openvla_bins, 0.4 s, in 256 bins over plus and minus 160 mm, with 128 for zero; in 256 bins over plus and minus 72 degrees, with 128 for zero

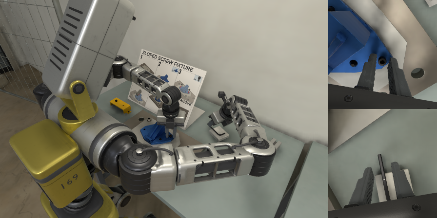R 236 66 963, -22 40 89, 89 -30 35, 30. L 30 112 891, 2 78 63, 99 5 -9, 20. Base. Camera 713, -1 -78 -63

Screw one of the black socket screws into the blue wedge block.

128 128 128 128 128 128 69 128 128 128 128 117 119 46 128 128 128
